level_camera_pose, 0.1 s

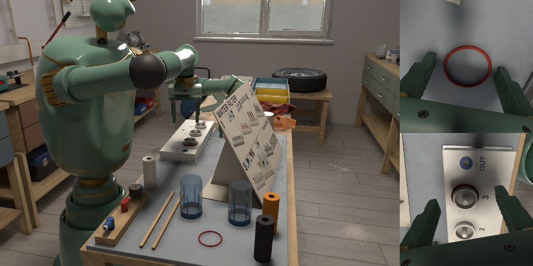R -49 375 1111, 0 100 0, -100 0 -2, 68. L 131 515 1309, 0 100 0, -97 0 24, 73. Base. Camera 539, 0 36 93, 100 0 0
R488594528500600500400500498068 L533629577500600500403500524073 B500500500

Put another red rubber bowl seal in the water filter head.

hold
